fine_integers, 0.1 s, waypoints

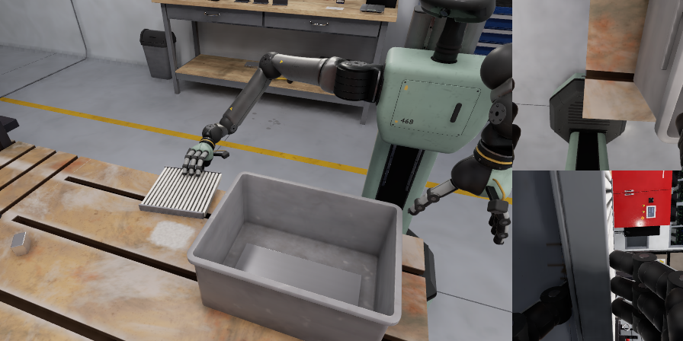R 370 -680 13, 98 16 -11, 11 2 99, 21, tips 0 -21 145, 23 18 147, 0 18 147, -23 18 147. L 556 25 236, -3 -4 -100, 2 -100 4, 126, tips 0 76 145, 23 -74 147, 0 -74 147, -23 -74 147. Camera 1119 -188 706, -75 -27 -61, -34 94 0
36963,-68049,1324,12010,14125,12662,2076,0,-2085,14519,2303,1766,14681,0,1760,14686,-2303,1766,14686,55649,2542,23578,30997,253,-413,12610,0,7575,14485,2303,-7409,14653,0,-7409,14653,-2303,-7409,14653

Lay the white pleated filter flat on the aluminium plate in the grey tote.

37171,-68056,2723,12176,14081,12635,334,0,0,13643,2303,738,14294,0,733,14299,-2303,737,14298,55678,2513,23569,31001,251,-419,12610,0,7576,14485,2303,-7409,14653,0,-7409,14653,-2303,-7409,14653
